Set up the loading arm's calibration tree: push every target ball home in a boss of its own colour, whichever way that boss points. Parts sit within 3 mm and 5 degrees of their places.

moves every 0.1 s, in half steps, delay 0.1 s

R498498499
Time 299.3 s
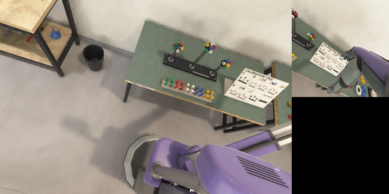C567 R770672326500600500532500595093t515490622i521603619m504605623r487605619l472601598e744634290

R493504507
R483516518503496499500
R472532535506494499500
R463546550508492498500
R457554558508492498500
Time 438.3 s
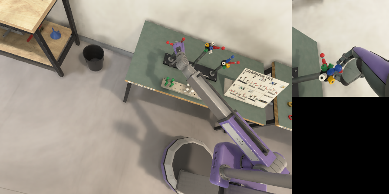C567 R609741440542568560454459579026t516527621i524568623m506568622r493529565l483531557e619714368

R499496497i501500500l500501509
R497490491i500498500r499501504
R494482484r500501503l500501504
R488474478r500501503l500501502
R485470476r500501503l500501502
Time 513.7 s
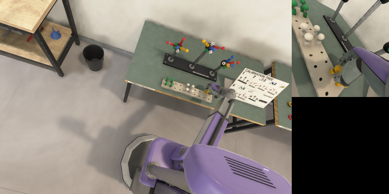C567 R696791379500600500473500596031t515524622i524569623m506571623r492532579l482532571e690736334

R499498497t500506500i500493500m500494500
Rt500506500i500494499m500494500
Rt500500499i500499500
Rt500500499i500499500m500495500
hold
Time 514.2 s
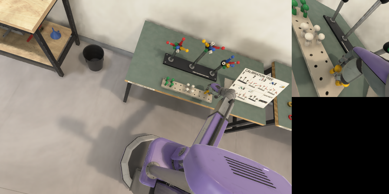C567 R695791378500600500473500596021t515528622i524564623m506563623r492532579l482532571e691736334

Rt501515496i499494499m500495498r500499498l501500499
Rt503526491i498489497m500491495r500499496l501499496
Rt502524492l502499496
Rt503524491i498488497m499489495r500499496l502499496
Ri498487497m499488495r500499496l502499496
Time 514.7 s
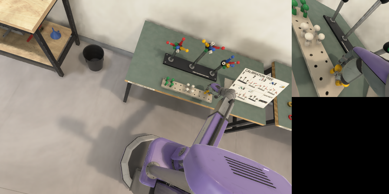C567 R695791378500600500473500596017t515531622i524563623m507562623r492531575l483531567e691736334

Rr500499496l501499496
Rr500499496l501499496
Rt503524490r500499496l500499496
Rt503525490r500499496
Ri498487496r500499496l500500498
Rt503526489m500488494r500499496
R500494500t504527489i497486496m500487494r500499496l501501499
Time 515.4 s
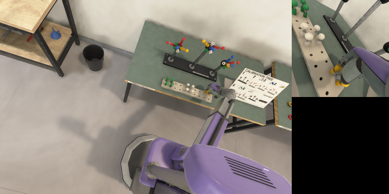C567 R695791378500600500473500596017t514531622i524563623m506562623r492529569l484530559e691736334

R499484497t504527488i497485496r500500496l500501499
R499476497t504528488m499486494l500501499
R499472497l500501499
R500470500r500500497
R500464500
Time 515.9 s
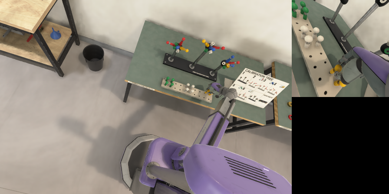C567 R695787378500600500473500596016t515531622i524562623m507562623r492528565l483531557e690732334

R499452502t504529487i497485495m499486493
R501440503
R503430502502500501500t504530486i497484495m499485493
R507424504504500501500i497483495
R516422508511502502500t505532485m498484493
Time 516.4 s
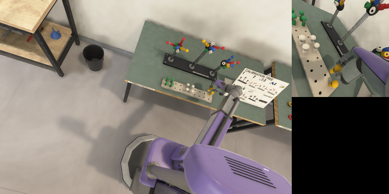C567 R696774379500600500473500596016t515531622i524563623m507562623r492528564l483531556e690722334

R528424516520506506500m498484492
R537430520528508509500
R542436523532508509500
R544444524533508508500t504531485i496482494
R544448524535510509500
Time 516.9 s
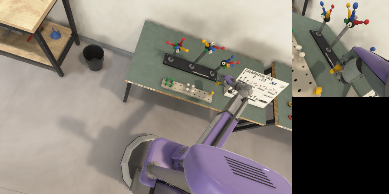C567 R703756384496598518478481596016t515531622i525563623m505561622r492528564l483531556e697711331

R544450524535510509500
R544450524535510509500
R546450525535510509500
R546450525537510510500
R542454528535510509500
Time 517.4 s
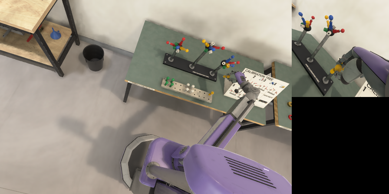C567 R714742392491588547488453587016t515531622i523563623m505561622r492528564l483531556e707711328

R541460529533510508500
R535474535529508507500
R526492541524506507500
R515506539517504504500
R507512529
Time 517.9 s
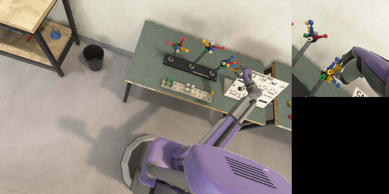C567 R723733401489572569497431572016t515531622i523563623m505561622r492528564l483531556e714715331

R502510516503502499500
R498506506
hold
hold
Rt503530486i497481494m500486493
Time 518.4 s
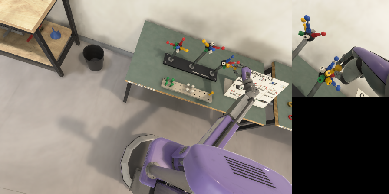C567 R724736406490570571499428570016t515531622i523563623m505561622r492528564l483531556e715719334

hold
R499502502503500499500
R498508506504502501500
R496510509504502501500
R496508509
R497506508
R498506506
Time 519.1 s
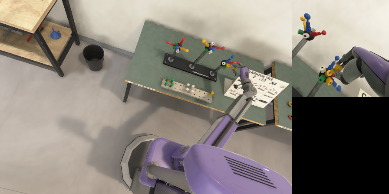C567 R724738408491568573499427568016t515531622i523563623m505561622r492528564l483531556e714722336

R498506506
R498506506
hold
R500500500
hold
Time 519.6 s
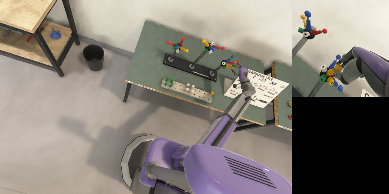C567 R724740410490568573499427568016t515531622i523563623m505561622r492528564l483531556e714724338

hold
R499500502
R498502503t502530486
R498504506
R498504506
R499504504
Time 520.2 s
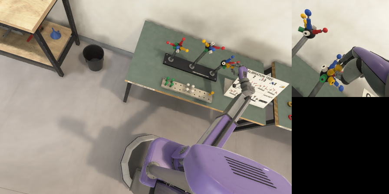C567 R723741411490568573499427568016t514531622i523563623m505561622r492528564l483531556e714724338

R499504504
R499504504
R498504506
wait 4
R501502503
R500500500
R501498498
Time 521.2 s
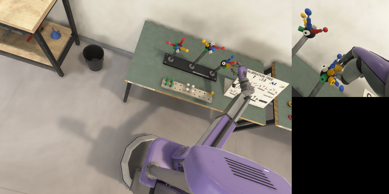C567 R723741411491568573499427568016t514531622i523563623m505561622r492528564l483531556e714725339

R499496497
R499496497
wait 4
R501496496
hold
hold
Rt501516494i499490497m500493497r500500499
Rt499500500i500499500m500499500r500500499
Rt500499500i500501500m500501500r499500500
Rr499500500
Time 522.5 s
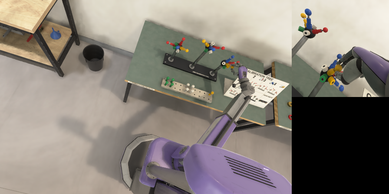C567 R723741411491568573499427568019t514530622i523564623m505563623r493528564l483531556e714725339

Rt500500499i499501500m500501500r500500499
Rt500499500r501500500
Rt500495500i500504500m500505500l500500501
Rt501493500i500509500m501509500r499501505l500500502
Rt501495500i501508500m501507500r499501506l499500508
Rt501498500i501503500r499503507l499501510
Ri501498500r499502508l500500506
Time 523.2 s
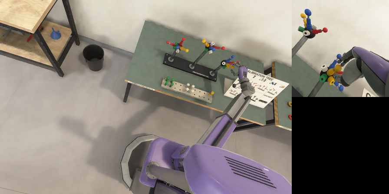C567 R724741411491568573499427568034t514523622i523573623m506571623r492529568l483531559e714724338

Rr499501507l500501503
R500494493l500501502
R500486486r500500503l500501505
R501478477r500501501
R502474472
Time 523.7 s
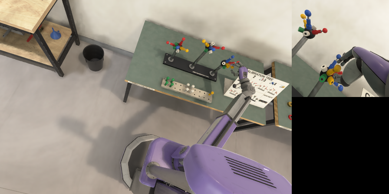C567 R724740410491568573499427568033t515523622i524571623m506572623r491531577l482532567e714724337

R502474472
R501476477l500500501
R502482482
hold
hold
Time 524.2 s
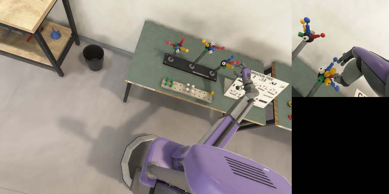C567 R724734404491568573499427568033t515523622i524571623m506572623r491532578l482532570e714719332

R500498500
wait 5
R498498499
hold
hold
hold
R496504492497498498500
R489510483493494496500
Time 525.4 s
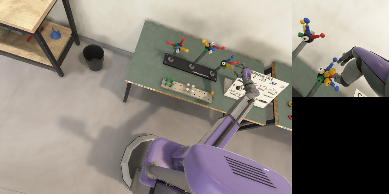C567 R724734404491568573499427568033t515523622i524571623m506572623r491532578l482532570e714719332

R482518473488490492500
R477526466483488489500
R470534459479486484500
R464540452477484480500
R461544450478484476500
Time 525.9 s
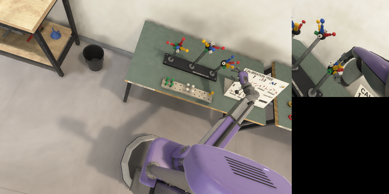C567 R719742396492578562485437576033t515523622i524571623m506572623r491532578l482532570e712718328

R461546450477486473500
R463546454479488470500
R465544458480488468500
R467542464484490466500
R469542467487492465500
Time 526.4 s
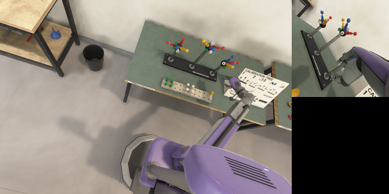C567 R710754383507588547462459583033t515523622i524571623m506572623r491532578l482532570e703719322

R471542471491494463500
R473542475491494463500
R473540475493494464500
R473540475493494464500
R475542476493494464500
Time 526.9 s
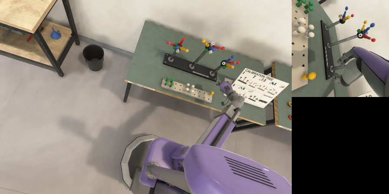C567 R704765376534584542448480583033t515523622i524571623m506572623r491532578l482532570e688723317

R478546478494496465500
R486556481495496471500
R494564487495496475500
R509564497495498485500
R517558504
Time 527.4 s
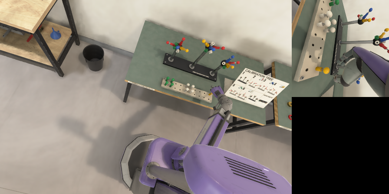C567 R701780372554574540441499581033t515523622i524571623m506572623r491532578l482532570e676733313

R519548508500500500500
R516538508
R513530509
R512522508
R507512504
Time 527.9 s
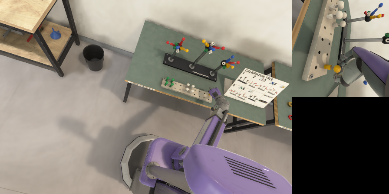C567 R705791375554574540441500581033t515523622i524571623m506572623r491532578l482532570e680743316

hold
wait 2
Rt500504500i500494500m500496500
R500496500t500505500i500493500m500495500
Rt500505500i500492500m500495500
Rt500505500i500492499m500495500
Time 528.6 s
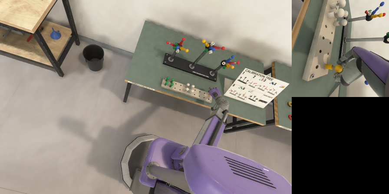C567 R706792375554574539441500581027t515526622i524567623m506569623r491532578l482532570e681744317

Rt500504500i500493499m500495500
Rt500499500i500499500m500495500
Rm500495500
Rm500495500
Rt501504499i499498499m500499499
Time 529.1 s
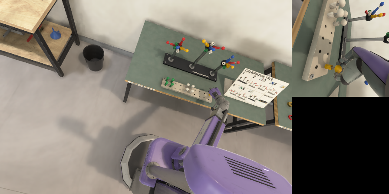C567 R706791375554574539441500581021t514526623i524562623m506562623r491532578l482532570e681744317

Rt502516495i499492498m500495497r500499497l501500499
Rt503526491i498488497m500490495r500499496l501499496
Rt503525491i498488497l502499496
Ri497487496m499489495r500499496l502499496
Rr500499496l502500496
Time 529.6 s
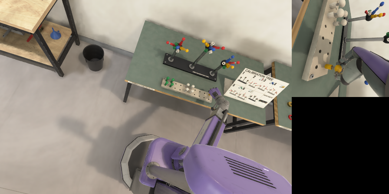C567 R706792375554574539441500581017t515529622i524562623m507561623r491531576l482531567e681744317

Rt502523491r500499496l501499496
Rr500499496l501499496
Rr500499496l500499496
hold
Rr500499496
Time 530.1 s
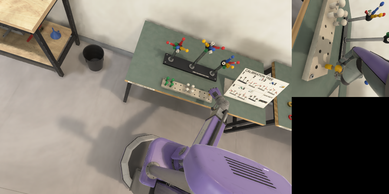C567 R706792375554574539441500581017t514529622i523562623m506561622r491529570l483530559e681744317

R499492497r500500496l500501499
R499484497
R500476500r500500496l500501499
R500472500
R500466500
R500462500r500500497
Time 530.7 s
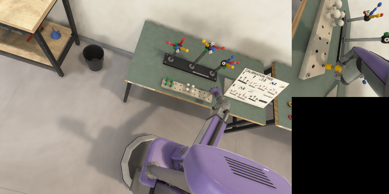C567 R706787375554574539441500581017t514529622i523562623m506561622r492529566l483531557e681741317

R501450503
R501436503
R504428505502500501500
R509424508506502506500
R517434511511504512500
